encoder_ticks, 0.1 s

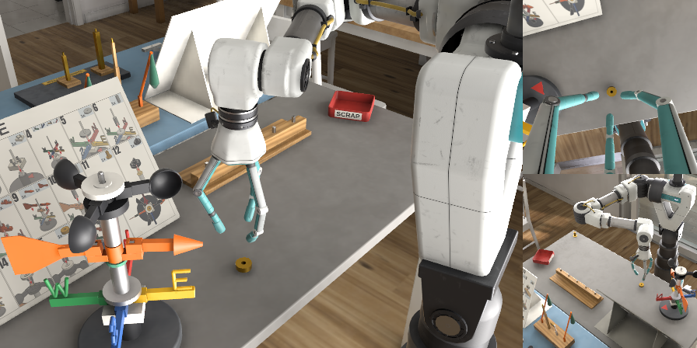R joints 89 31 -96 139 80 -88 -110, 378 -9 840, 1 0 -100, -79 -61 -1, 49, tips 0 -31 200, 26 15 200, -27 15 200. Torso joints 299. Base. Camera -71 625 1462, 45 -70 -55, -84 -54 0
3059,2406,957,3626,2955,1048,798,49,0,-31,200,26,15,200,-27,15,200,299,0,0,2048

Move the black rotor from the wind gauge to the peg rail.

3163,2374,1062,3606,3136,1008,806,58,0,-34,200,30,17,200,-30,17,200,298,0,0,2048
